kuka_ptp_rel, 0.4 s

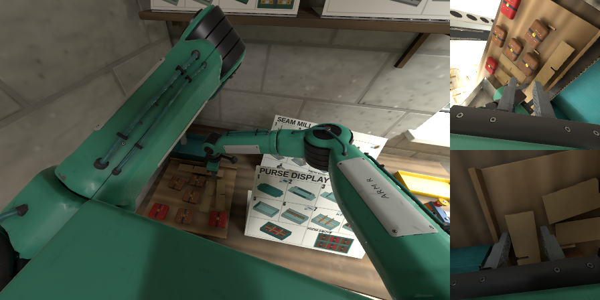R joints 83 -12 -113 71 90 -67 -12, 510 190 886, 0 0 -100, -99 -12 0, 48. L joints 114 -18 135 91 48 87 68, 517 331 1060, -51 -27 -82, 72 38 -58, 26. Torso joints 737. Base. Head 17 49. Camera 132 25 1525, 63 19 -75, 29 -96 0

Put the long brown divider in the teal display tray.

R: PTP_REL {A1 -0.15, A2 -0.01, A3 -0.06, A4 -0.13, A5 -0.08, A6 0.08, A7 -0.07}
